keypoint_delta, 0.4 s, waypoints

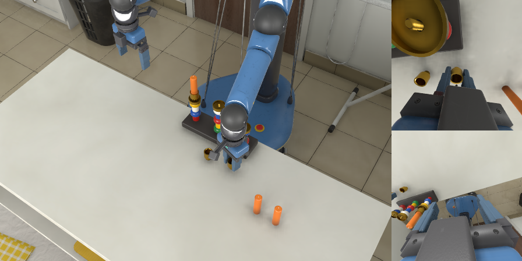R -234 957 1066, 0 100 0, -74 0 67, 94. L 67 1183 810, 0 100 0, 61 0 -79, 29. Camera 1217, -3 78 62, 100 4 0

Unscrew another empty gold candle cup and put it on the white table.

R500500500 L500501501495500505504500493
